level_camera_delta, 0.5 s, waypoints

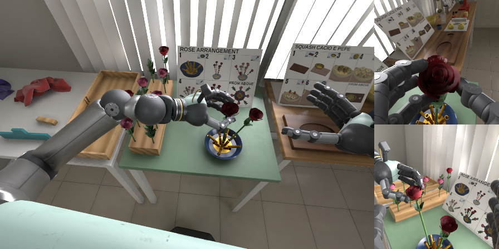R 288 330 287, -73 7 68, 67 -14 73, 126, tips 0 -75 145, 23 74 147, 0 74 147, -23 74 147. L 120 400 352, 91 32 27, 21 22 -95, 41, tips 0 30 145, 23 -20 146, 0 -29 146, -23 -7 146. Base. Camera 738, 0 80 60, 100 0 0

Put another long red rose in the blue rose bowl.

R500500500500500500500 L502513502500500500485t500494499i500505499m500504499r500502499
